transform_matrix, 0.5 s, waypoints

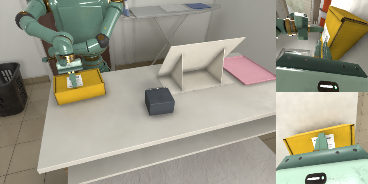R 657 -35 875, 26 6 -96, 20 -98 0, 0. L 522 -82 884, 90 42 -12, -12 -3 -99, 6. Base. Camera 1430 157 1400, -77 13 -62, 17 99 -1
right matrix: 0.946 0.196 0.257 0.657 0.188 -0.981 0.055 -0.035 0.263 -0.004 -0.965 0.875; gripper: 0.000
left matrix: 0.424 -0.121 0.898 0.522 -0.905 -0.027 0.424 -0.082 -0.027 -0.992 -0.121 0.884; gripper: 0.006
base: 0.000 0.000 0.000

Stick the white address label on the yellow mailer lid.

right matrix: 0.947 0.198 0.254 0.657 0.190 -0.980 0.056 -0.036 0.260 -0.004 -0.966 0.872
left matrix: 0.335 -0.118 0.935 0.501 -0.942 -0.021 0.335 -0.027 -0.020 -0.993 -0.118 0.908; gripper: 0.008
